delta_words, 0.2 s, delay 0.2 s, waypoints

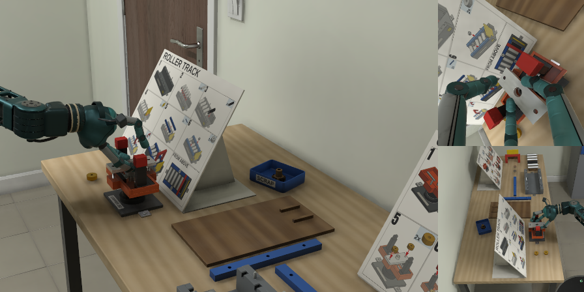R -186 532 1224, 59 73 34, -64 69 -34, 46, tips 0 -35 152, 25 15 156, -26 15 156. Base. Camera 646, 0 38 92, 100 -1 0

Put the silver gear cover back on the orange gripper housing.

R down 4 tipnear 1 close 14t500500499i485492495m515491495 B500500500
